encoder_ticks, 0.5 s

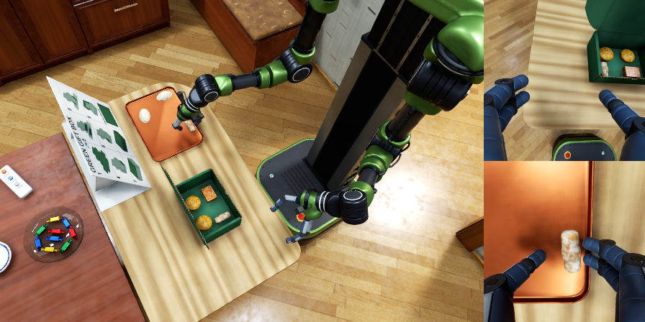R joints 9 -2 100 0 -57 165, 521 -317 43, 1 -17 -98, -100 -4 0, 46, tips 0 -32 145, 12 31 147, -12 31 147. L joints 24 -12 128 57 -97 66, 478 242 204, 64 -9 -76, -7 -100 6, 89, tips 0 54 146, 12 -53 147, -12 -52 147. Torso joints 638. Base. Camera 848 448 1319, -30 -36 -88, -85 53 7
2154,2029,3181,2048,1404,3923,46,0,-32,145,12,31,147,-12,31,147,2316,1910,3504,2695,941,2798,89,0,54,146,12,-53,147,-12,-52,147,638,0,0,2048

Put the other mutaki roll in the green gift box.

2149,2041,3149,2044,1423,3929,28,0,-22,145,12,22,146,-12,22,146,2316,1909,3504,2695,941,2798,89,0,54,146,12,-53,147,-12,-53,147,638,0,0,2048
